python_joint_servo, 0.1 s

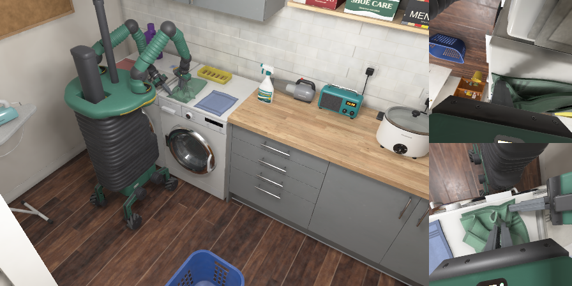R joints 34 35 23 121 3 30 -17, 415 -217 927, 0 26 -97, -1 97 26, 6. L joints -27 56 -2 117 110 48 -170, 382 -150 872, 1 -76 -66, 100 0 1, 0. Torso joints 701. Base. Camera -1198 -1541 2205, 64 40 -66, 54 -84 1
right.servo_j([0.594, 0.614, 0.408, 2.115, 0.045, 0.519, -0.294])
right.gripper.move(0.006)
left.servo_j([-0.478, 0.976, -0.042, 2.035, 1.919, 0.837, -2.973])
left.gripper.move(0.000)
torso.move(0.701)
base.move(0.000, 0.000, 0.000)

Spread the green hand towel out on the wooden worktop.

right.servo_j([0.599, 0.606, 0.406, 2.092, 0.043, 0.547, -0.296])
left.servo_j([-0.483, 0.985, -0.045, 2.028, 1.912, 0.819, -2.961])
